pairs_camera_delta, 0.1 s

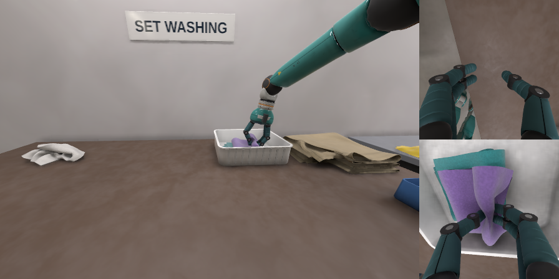R 187 15 596, -19 92 35, 98 20 -1, 9, tips 0 -13 144, 12 13 146, -12 13 145. L -524 26 119, -15 88 45, 14 -44 89, 44, tips 0 31 145, 12 -30 147, -12 -30 147. Base. Head -42 20. Camera 282, 0 -94 -34

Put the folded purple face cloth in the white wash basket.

R: position x=-1 y=+1 z=+1 rotation rx=+0.0 ry=-0.3 rz=+1.0 grip=-9 thumb thumb_x=+0 thumb_y=+6 thumb_z=-2 index index_x=+0 index_y=-4 index_z=-1 middle middle_x=+0 middle_y=-4 middle_z=-1 | L: position x=+0 y=+0 z=+0 grip=+1 thumb thumb_x=+0 thumb_y=+0 thumb_z=+0 index index_x=+0 index_y=+1 index_z=+0 middle middle_x=+0 middle_y=+0 middle_z=+0 | base forward=+0 left=+0 turn_left=+0.0
